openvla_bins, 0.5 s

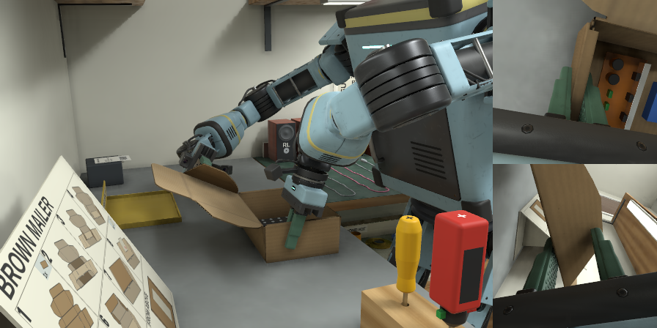R -100 27 1043, 22 23 -95, 48 -87 -10, 36. L 86 154 912, -27 95 16, -23 -22 95, 9. Base. Camera 1230, -3 -97 -24

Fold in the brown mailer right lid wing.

128 131 128 127 129 128 67 128 128 128 128 128 128 1 128 128 128
